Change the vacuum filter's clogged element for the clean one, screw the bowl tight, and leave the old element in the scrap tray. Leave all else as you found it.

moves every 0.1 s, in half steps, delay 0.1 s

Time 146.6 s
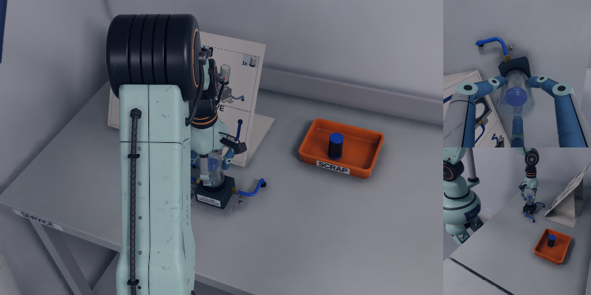C545 R480703437500600500403500474044t500469646i525515646m475516646e479583372

R502502501500566500500i469482482m530478481
R502502501500566500500
R503502499500566500500
R503502499500566500500
R503502499500568500500
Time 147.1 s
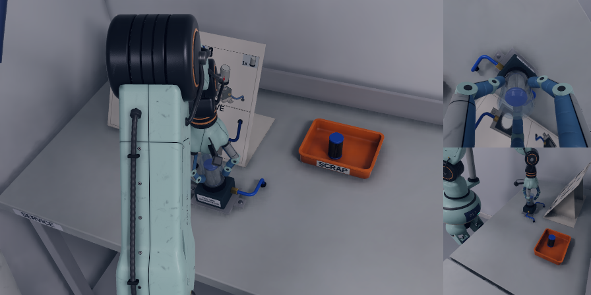C545 R480704437500600500406500535044t500469646i524515646m475516646e479583372

R503502499500568500500
R503502497500566500500m529477481
R503502497498566499500
R503502497498566499500
R503502497500566500500
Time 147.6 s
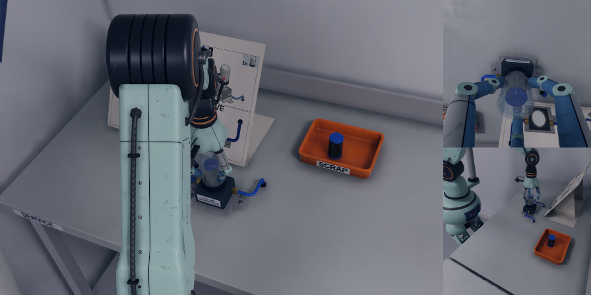C545 R480704438500600500445500584044t500469646i524515646m474516646e478583372

R503502497500566500500
R503502497500566500500
R503502497500568500500
R504502495500568500500
R502502494500566500500
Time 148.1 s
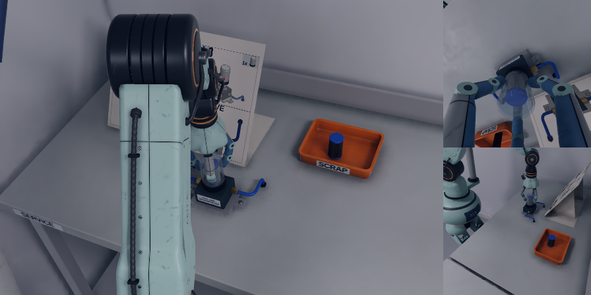C545 R481704438500600501505499600044t500469646i525515646m475516646e479583372

R501502496498566499500
R501502496497566501500
R502502494500566500500
R502502494500566500500
R502502494500566500500m529476481
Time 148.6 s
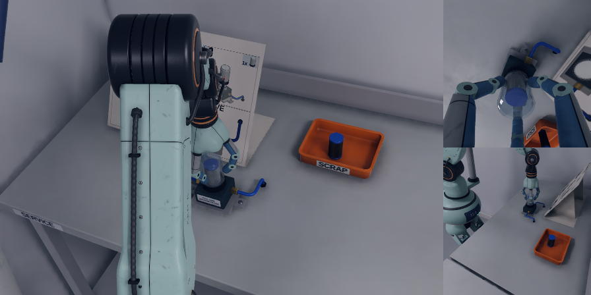C545 R481704438500600500562500579044t500469646i525515646m475516646e479583372

R502502494498562499500
R500502494498540499500
hold
hold
hold
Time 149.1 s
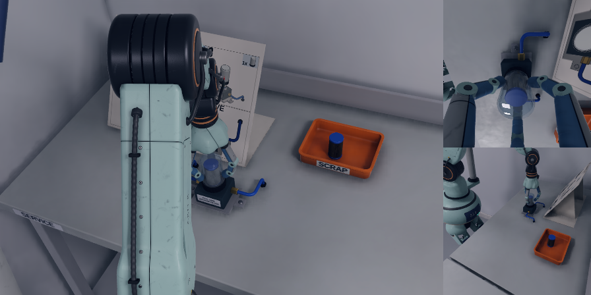C545 R481704438500600500582500557044t500469646i525515646m475516646e479583372

R500502494500522500500
R501502496500544500500
R499502496499552502500
R499500496499552502500i469483482m528475481
R499500496498552499500
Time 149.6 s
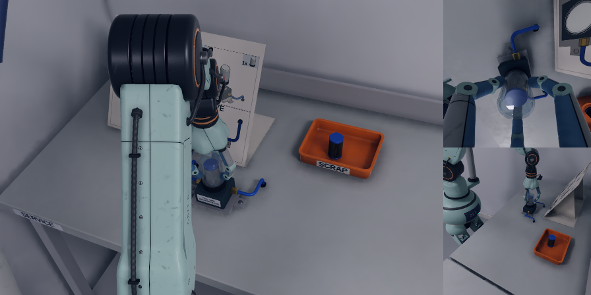C545 R481704438499600501597500525044t500468646i524515646m475516646e479583372

R499500496498552499500
R497500495500552500500
R497500497500552500500
R497500497500552500500
R497500497500552500500
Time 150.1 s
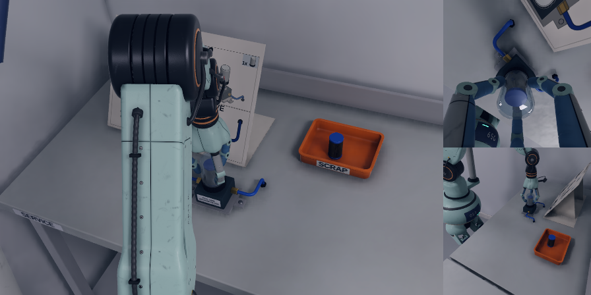C545 R481704438500600500597500476044t500468646i524515646m474515646e479583372

R497500497500552500500
R497500497500552500500i471482482
R497500497500550500500
R496500499500552500500
R496500499500552500500
